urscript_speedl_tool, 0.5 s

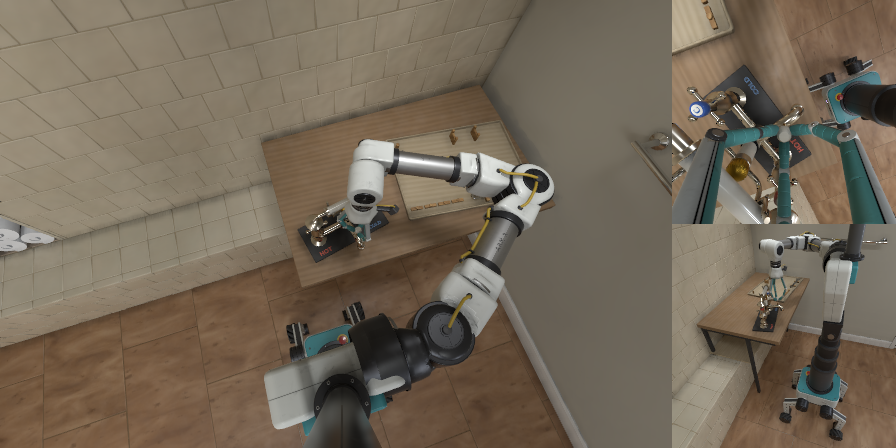R 63 891 324, 0 100 0, -59 0 -81, 14, tips 0 -14 199, 12 8 199, -10 6 198. Base. Camera 1817, 0 93 36, 100 0 0

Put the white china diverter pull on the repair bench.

speedl(in_tool([0.103, -0.083, 0.140, -0.01, 0.00, 0.50]), a=5)
rq_move(255)
set_thumb([0.000, -0.002, 0.000])
set_index([0.000, 0.000, 0.000])
set_middle([0.000, 0.000, 0.000])
set_base([0.000, 0.000, 0.000])
